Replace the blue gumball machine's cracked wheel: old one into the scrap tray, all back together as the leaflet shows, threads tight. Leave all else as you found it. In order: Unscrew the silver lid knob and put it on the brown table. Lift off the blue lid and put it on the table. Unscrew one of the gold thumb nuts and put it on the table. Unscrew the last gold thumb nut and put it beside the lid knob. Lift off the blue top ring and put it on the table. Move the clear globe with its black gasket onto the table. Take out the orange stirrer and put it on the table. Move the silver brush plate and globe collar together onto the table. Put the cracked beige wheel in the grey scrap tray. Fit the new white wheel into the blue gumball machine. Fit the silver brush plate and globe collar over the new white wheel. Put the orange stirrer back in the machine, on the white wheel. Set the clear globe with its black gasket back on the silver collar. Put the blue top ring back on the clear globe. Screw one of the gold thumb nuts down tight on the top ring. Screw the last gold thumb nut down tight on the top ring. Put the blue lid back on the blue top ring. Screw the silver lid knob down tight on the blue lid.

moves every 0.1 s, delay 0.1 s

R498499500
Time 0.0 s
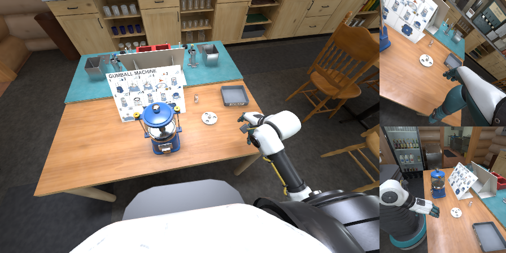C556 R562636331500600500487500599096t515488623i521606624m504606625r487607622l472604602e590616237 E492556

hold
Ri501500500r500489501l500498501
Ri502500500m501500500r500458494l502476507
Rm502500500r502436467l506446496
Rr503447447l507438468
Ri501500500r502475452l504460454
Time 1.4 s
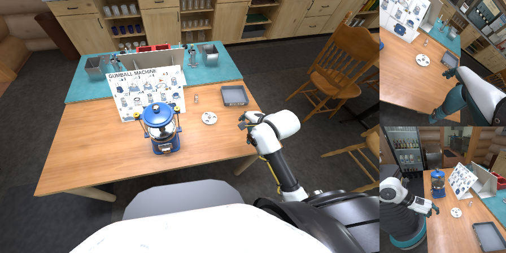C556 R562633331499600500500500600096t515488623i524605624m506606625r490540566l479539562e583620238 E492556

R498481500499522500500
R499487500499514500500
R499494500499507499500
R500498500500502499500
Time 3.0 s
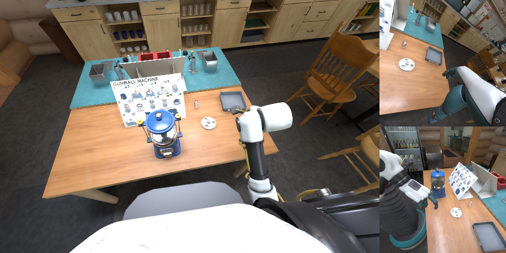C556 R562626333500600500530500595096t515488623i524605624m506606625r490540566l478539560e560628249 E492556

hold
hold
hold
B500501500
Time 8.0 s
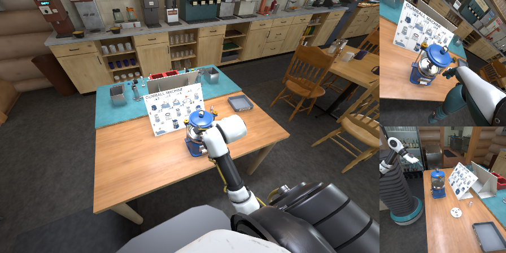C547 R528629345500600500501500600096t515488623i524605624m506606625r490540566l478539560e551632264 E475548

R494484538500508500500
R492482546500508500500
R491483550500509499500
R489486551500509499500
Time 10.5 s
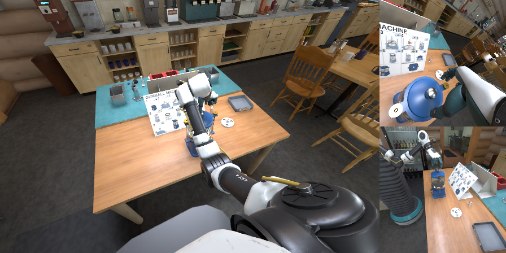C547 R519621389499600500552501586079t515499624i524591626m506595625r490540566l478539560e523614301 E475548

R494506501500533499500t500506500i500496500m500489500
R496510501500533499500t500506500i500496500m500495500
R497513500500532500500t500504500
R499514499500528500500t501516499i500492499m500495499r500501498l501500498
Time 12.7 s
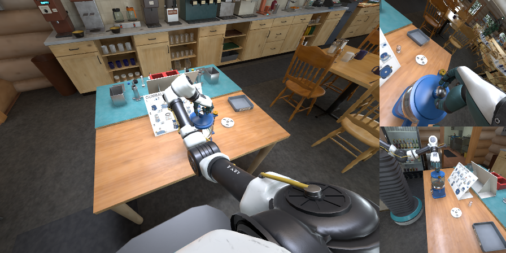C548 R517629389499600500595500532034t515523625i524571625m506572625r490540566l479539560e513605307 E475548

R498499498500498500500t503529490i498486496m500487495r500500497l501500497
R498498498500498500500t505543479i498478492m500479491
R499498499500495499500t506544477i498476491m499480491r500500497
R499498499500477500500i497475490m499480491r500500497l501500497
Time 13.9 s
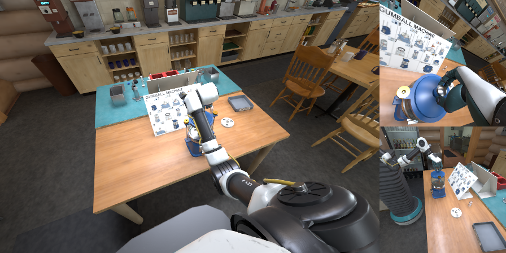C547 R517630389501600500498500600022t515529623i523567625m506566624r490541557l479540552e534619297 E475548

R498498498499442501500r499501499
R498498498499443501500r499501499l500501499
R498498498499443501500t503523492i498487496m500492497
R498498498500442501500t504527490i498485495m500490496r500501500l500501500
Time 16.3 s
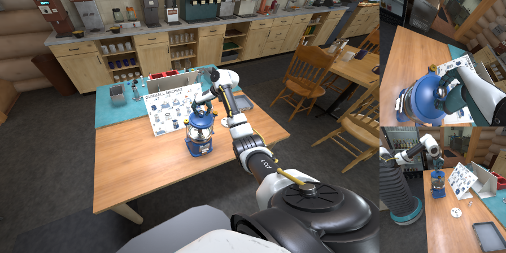C548 R516629389501600499404501529038t515519625i524573625m506572625r490541561l478540555e550604313 E475548

R498498498501561500500r500500502l501499503
R499498499500560500500r500500502
R499499499500560500500r500500502
R499499499500559500500r500500502
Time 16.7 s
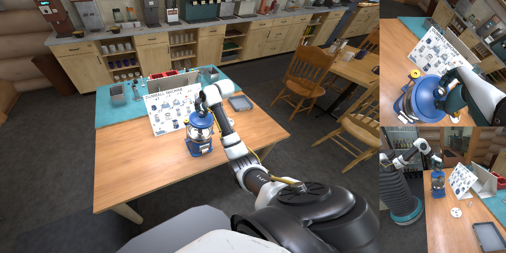C547 R516629389500600499455500589039t515519625i524573625m506574625r490541563l479539559e548616301 E475548

R499499499500560499500r500500502
R499499499500562498500r500500502
R499499499499562498500
R499498499499563499500
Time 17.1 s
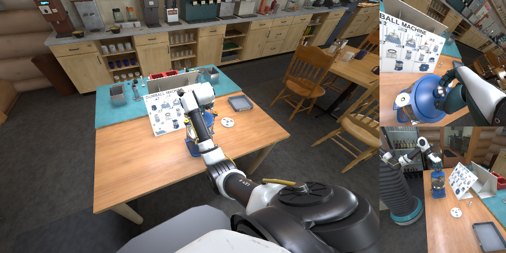C547 R517629389499600500534500594039t515519625i524573625m506574625r490540566l479539559e528618297 E475548

R499498499499563499500
R499498499499562498500
R499498498499556498500
R499497498500546499500
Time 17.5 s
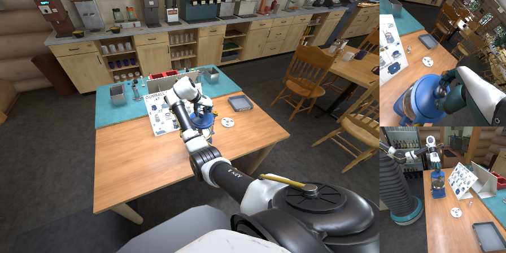C547 R517630390499600500592501539039t515519625i524573625m506574625r490540566l479539559e514609304 E475548

R499497498500530499500
R499497498500515500500
hold
hold
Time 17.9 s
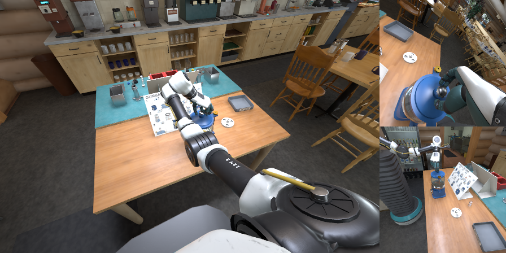C548 R517629389500600500600500504039t515519625i524573625m506574625r490540566l479539559e510598311 E475548

hold
R500498499500499500500t500506500i500495500m500495500
R500498499500498500500
Rt500506500i500495500m500495500
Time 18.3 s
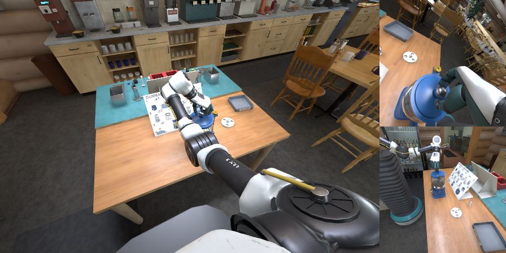C548 R517629389499600500600501504034t515522625i524571626m506572625r490540566l479539559e510598312 E475548

R500498498500498500500t500505500i500495500m500495500
Rt500505498i500497499m500498499
R500498498500495500500t501519494i499491497m500492497r500500498l500501499
R499498499500477500500t502525491i498489496m500490495r500500497l500500497
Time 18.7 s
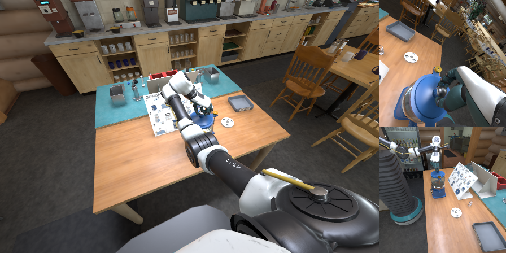C548 R517629389499600500600501507026t515526624i524567625m506567625r490540566l479539559e511599311 E475548

R500498498500456500500t502525492i498489497l501500497
R500497498500442500500t502526491i498488497m499489496r500500497l501500497
R501497498501439500500t503528490i498486496m499488496r500500497l501501497
R500498498501438500500t502530488i498484495m499487495
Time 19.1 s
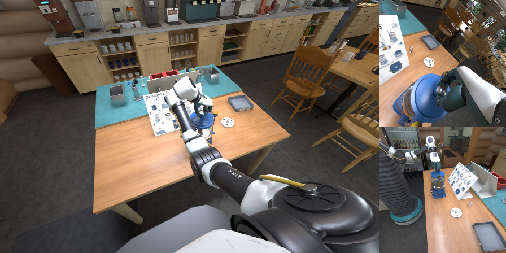C548 R517629389499600499580501560023t516528624i523566625m506566624r490540562l479539556e515609303 E475548

R500498499501438500500t502531488i498483495m500485495r500500497l500500498
R500498499500437500500t501527490i498485495m500487495l500500498
R499498499500438500500t501524492i499487496m500489496r500501497
R499498499500438500500t500521494i499490497m500491497l500501498
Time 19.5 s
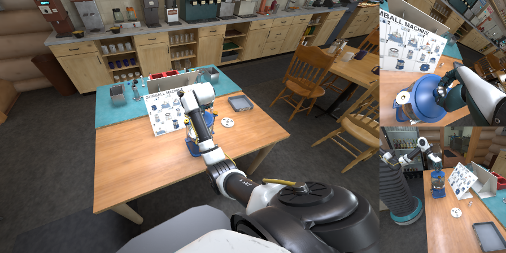C547 R517629389500600499509501600023t516528624i523566625m506566625r490540559l479540553e529618297 E475548

R499498499500440501500t500516495i499492498m500493498r500501498
R499499499500439501500t500514496i499493498m500495498r500501498l500501499
R499499498499439501500t500512497i499494499l500501499
R499499499499438501500t500513497r499501499
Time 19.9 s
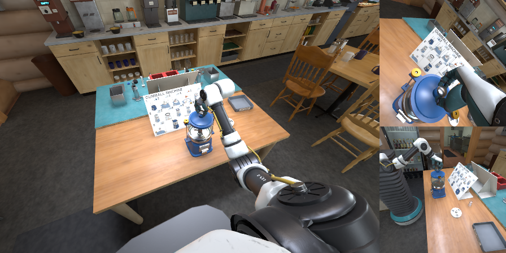C547 R516629389501600500434501575023t515527624i524566625m506566625r490542557l479541551e548615301 E475548

R499498499499439501500t500516496i499493498m500493498r499502499l500501500
R499498499499443501500t501517495i499492498
R499499499499447501500r500501500
R499499499499452501500i499493498
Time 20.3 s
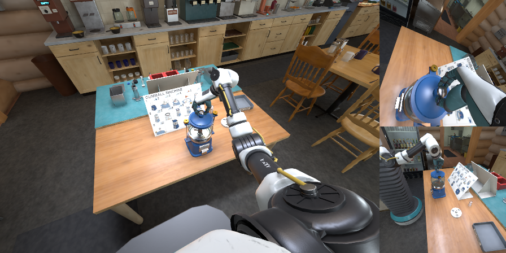C548 R516629389501600500400501506023t515527624i524565625m506566625r490543556l478542551e550603313 E475548

R499499498500460501500t500516496
R498498498500470500500
R498498497500483499500
Rm500494498
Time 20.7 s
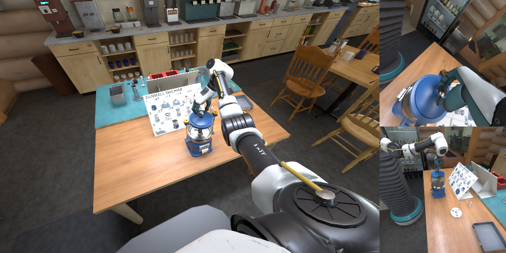C548 R517629389500600500409500458023t515527624i524565625m506565625r490543556l478542551e539589324 E475548

Rt500516496i499494498m500495498
Rt500515496
Rt500514497i499495499m500496499
R498499498500501500500t500506499i499498500m500498500
R498499498500502500500t500499500i500501500m500501500
R499499498500513500500t500498500i500503500m500503500
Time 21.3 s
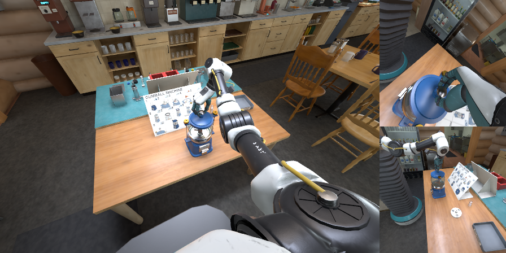C548 R516629389500600500410500456025t515526625i524565625m506566625r490543556l478542551e538586325 E475548

R499499499500527499500t500496500i500505500m500505500
R500499498500537500500t500495499i500507500m500506500r500499502l500499501
R500498498500544500500m500505500r500500504l500500503
R501498497500551500500t500498500r500499504l500499504
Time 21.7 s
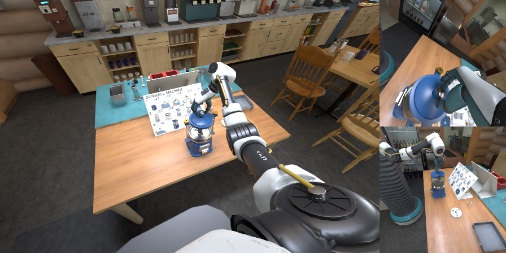C548 R516629389501600500401501490035t515521624i524571625m506571625r490543557l478541551e545596319 E475548

R500498498500558500500i500502500r500497505l501498506
R499499498500561501500m501501500r500497504
R498498498500561501500r500498504
R498498499500561500500r500501503l500500502
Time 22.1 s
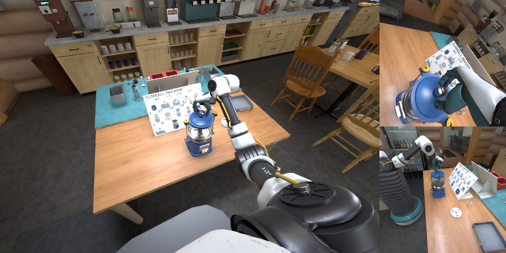C547 R516629389500600499421501562039t515520625i524574625m506573625r490540563l479539558e553610306 E475548

R498498499501560500500r500500502
R498499499500559499500r500500502
R499499499500559499500r500500501
R499499499499561499500
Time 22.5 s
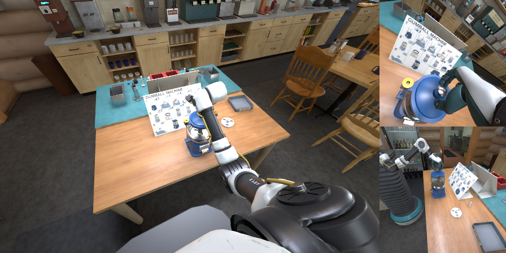C547 R516629389499600499489500599039t515520625i524574625m507574625r490540566l478539559e540619298 E475548

R499499498499562498500
R499499498499563498500
R499498499499562498500
R499498499499563499500
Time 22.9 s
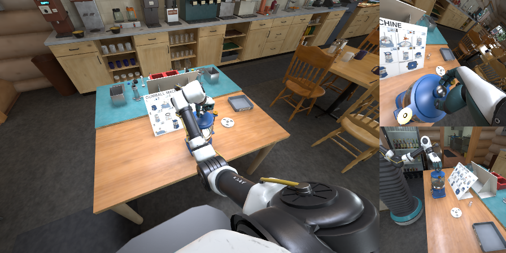C547 R517629389499600500566501575039t515520625i524574625m507574625r490540566l478539559e520615299 E475548

R499498499499559499500
R500497498500548499500
R500497498500533499500
R500497498500517499500
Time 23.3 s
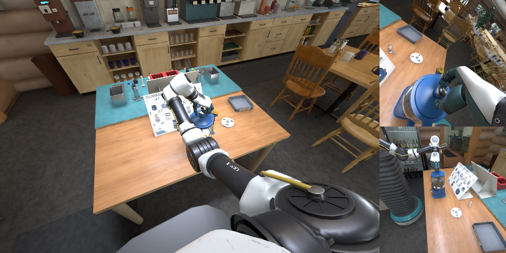C548 R517629389499600501599501513039t515520625i524574625m507574625r490540566l478539559e512602309 E475548

hold
hold
hold
Rt500506500i500496500m500495500
R499498499500498500500
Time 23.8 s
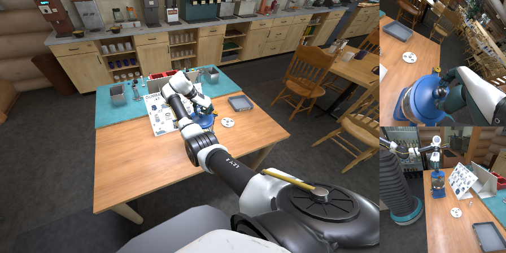C548 R517629389500600500600500504039t515520625i524574625m507574625r490540566l478539559e510598312 E475548

Ri500496500
R499498498500498500500t500505500i500496500m500495500
R499498498500498500500i500496500
R499498498500495500500t500501499i500498500m500499500
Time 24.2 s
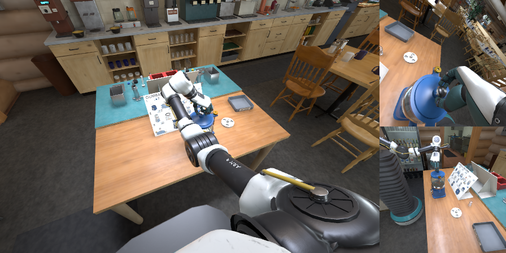C548 R517629389500600500600500506028t515525625i524569625m507568625r490540566l478539559e510598311 E475548

R499499498500477500500t501512497i499496499m499496498r500500499l501500499
R499499498500457500500t502522493i498491497m499491496r500500497l501500497
R500499498500443500500t502527491i498487496m499488495
R500498498500439500500t502528489i498485496m500486495r500500497
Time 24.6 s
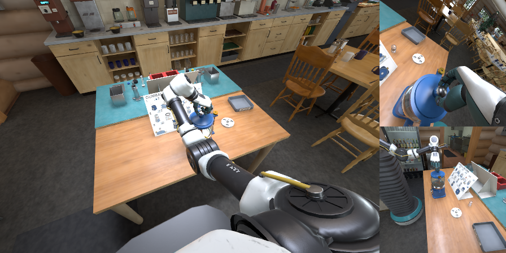C548 R516629389500600500594500533024t516528624i524568625m506567625r490540565l479539558e512605306 E475548

R500498499500437500500r500500497l500500498
R500498499500437500500t502528489i498484495l500500498
R500498499501437500500t501526490i498485495r500500497l500501498
R499498499501438501500t501524491i499487496m500488495r500500497l501501498
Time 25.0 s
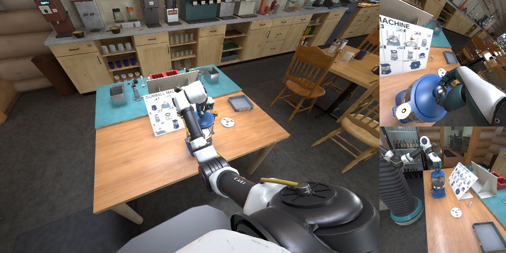C547 R517629389500600499539501592023t516529624i523568625m506566625r490540561l479540555e524617298 E475548

R499498499500439501500t501521493i499489497m500490496l500501498
R499498499499439500500t501518495i499491498m500492497r500501497l500501498
R499499499499439500500t501516495l500501498
R498499499499439501500t501515496i498492498m500493498
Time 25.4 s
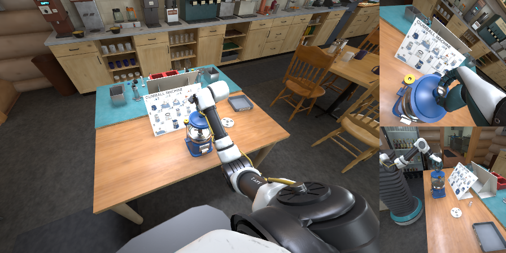C547 R516629389501600500459501591023t515529624i524567625m506566625r490540558l479541553e544617300 E475548

R499499498499440501500t501515496i499493498r500501499l500501499
R499499498499440501500i499492498
R499499498500443501500t501516495r499502499
R498499499500446501500t502517495
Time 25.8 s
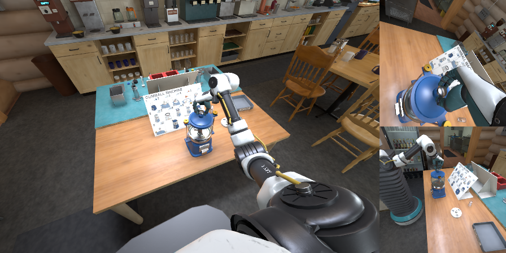C548 R516629389502600500406502534023t514528624i524567625m506566625r490541556l478542551e551606310 E475548

R498499498500452501500
R499498498500460500500t502519494i498492498m500493497
R499498498500470500500t501519494
R499499497500483500500
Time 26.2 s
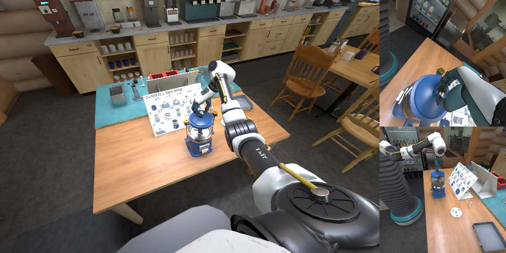C548 R517629389500600500405500470023t515528624i524567625m506566625r490543556l478542551e541591322 E475548

Rt501520494i499491498m500492498
Rm500492497
Rt502521493i499491497
Rt501518495i499492498m500493498
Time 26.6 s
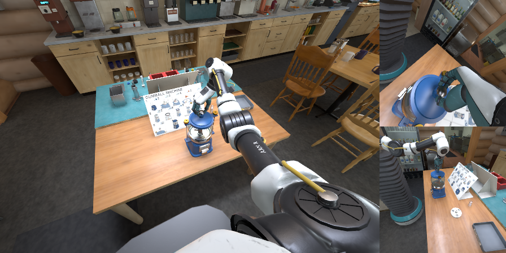C548 R517629389499600500411499455023t515528624i524566625m506566625r490543556l478542551e538586325 E475548

R498498498500501499500t501508498i499497499m500497499
R498498498500502499500t500499500i500501500m500501500
R499499498500513499500t500498500i500503500m500503500
R499499498501527499500t500496500i500505500m500505500
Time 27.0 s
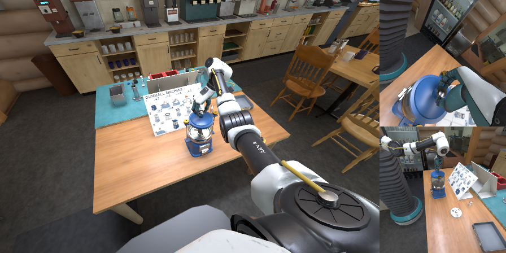C548 R516629389500600499410500457026t514525624i524567625m505566625r490543556l478542551e538586325 E475548

R500499498501537499500t500495499i500506500m500507500r500498502l500499501
R500498498500544500500t501494500r500498506l501498505
R500498498500552501500t501496500m501503500r500500505l500498503
R500499498500558500500t501499500r500500504l501498505
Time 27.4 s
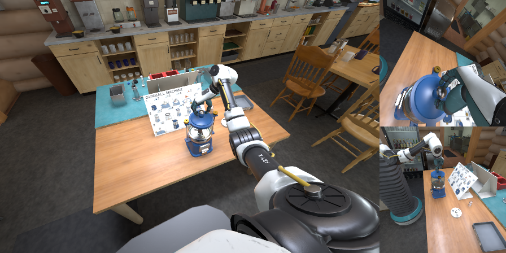C548 R516629389501600499400501506038t515520624i524573625m505573625r490541559l478541554e547599317 E475548

R499498498501561500500r500500502l500500503
R498498499501561500500t500501500r500500502
R498499499501561500500r500500502l500500502
R498499499500560500500r500500502
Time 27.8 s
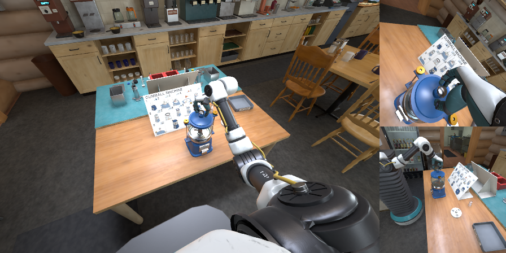C547 R516629389500600499435501576038t515520624i524573625m506573625r490541563l478540557e551613304 E475548

R499499499500560500500r500500502
R499499499500560499500r500500502l501500501
R499498499500561499500
R499498498499562498500r500499501
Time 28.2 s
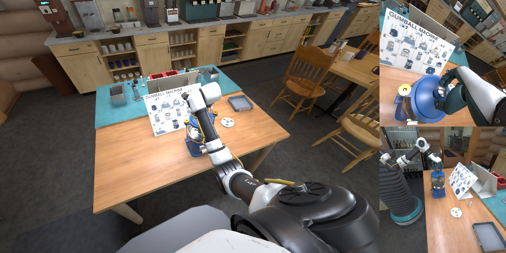C547 R516629389499600500510500600038t515520624i524573625m506573625r490541565l479540559e534619297 E475548

R499498498499562498500
R499498499499562498500
R499498499500563499500
R499498499500559499500
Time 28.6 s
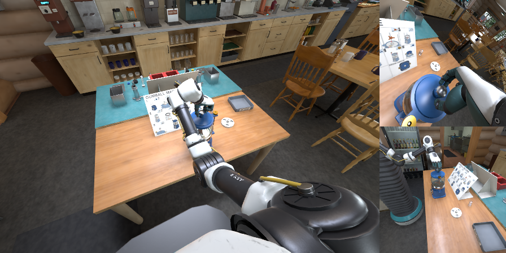C547 R517629389499600500580501560038t515520624i524573625m506573625r490540566l479540559e517613301 E475548

R499498498499548499500
R499497498499533499500
R500497498500517499500
R500497498500506500500
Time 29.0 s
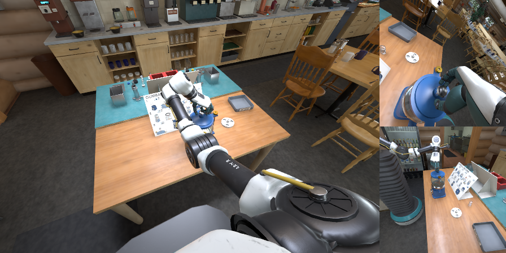C548 R517629389500600500600500506038t515520624i524573625m506573625r490540566l479540559e511599311 E475548

hold
hold
R499498498500499500500t500503500i500497500m500497500
R499498499500498500500t500504500i500496500m500496500
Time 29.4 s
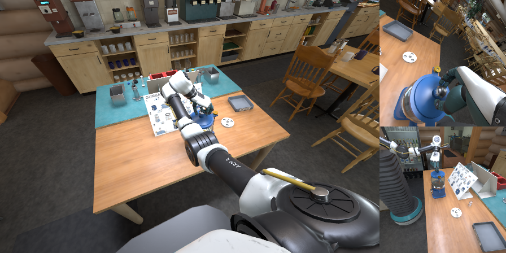C548 R517629389500600500600500504038t515520624i524573625m506573625r490540566l479540559e510598312 E475548

Rt500504500
R499498499500498500500t500504500i500496500m500496500
R499499498500498500500t500503500i500496500m500496500
R499499498500494500500t500503500m500496500
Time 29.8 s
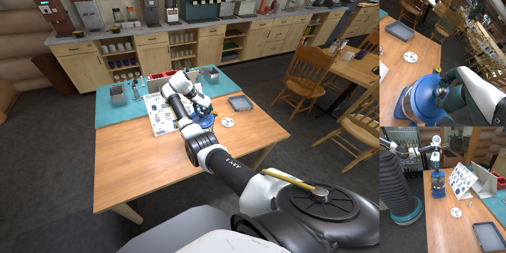C548 R517629389500600500600500506029t515525624i524568625m506568625r490540566l479540559e510598312 E475548

R499499498500477500500t500504500i500501500m500501500
R499498498500457500500t501516495i499493498m500493497r500500499l500500499
R500498498500443500500t503532488i498484495m499485494r500500497l500500497
R500497499501439500500t504536484i497479493m499480492
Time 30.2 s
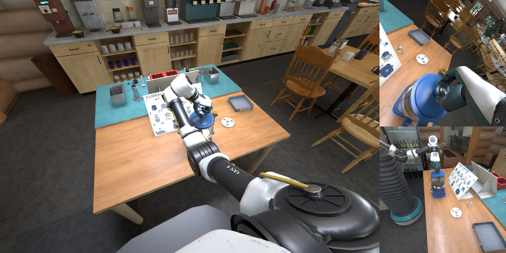C548 R516629389499600499590501543024t516529624i524568625m506567625r490540565l479540559e512605306 E475548

R500497499501438500500t503532486i497480494m499483493r500500497
R499498499501438500500t503533486m500482493r500500497l501501498
R499498499500438500500t503530488i498483495m500485494l501501498
R499498499500438500500t502525491i498486496m500488496r500500497l501501498
